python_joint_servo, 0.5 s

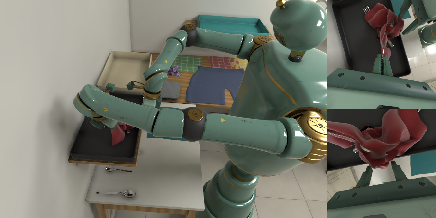R joints 97 13 -101 85 -118 88 47, 498 -13 362, 17 6 -98, 0 -100 -7, 54. L joints 92 2 -79 18 143 -112 -66, 609 87 422, -9 -43 -90, -88 46 -13, 3. Torso joints 504. Base. Camera 428 645 1028, 0 -74 -68, -100 -4 5
right.servo_j([1.692, 0.233, -1.759, 1.484, -2.067, 1.544, 0.823])
right.gripper.move(0.054)
left.servo_j([1.612, 0.039, -1.386, 0.313, 2.496, -1.963, -1.149])
left.gripper.move(0.003)
torso.move(0.504)
base.move(0.000, 0.000, 0.000)

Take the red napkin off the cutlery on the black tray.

right.servo_j([1.676, 0.233, -1.764, 1.478, -2.075, 1.529, 0.828])
left.servo_j([1.612, 0.039, -1.385, 0.312, 2.497, -1.964, -1.149])
left.gripper.move(0.005)
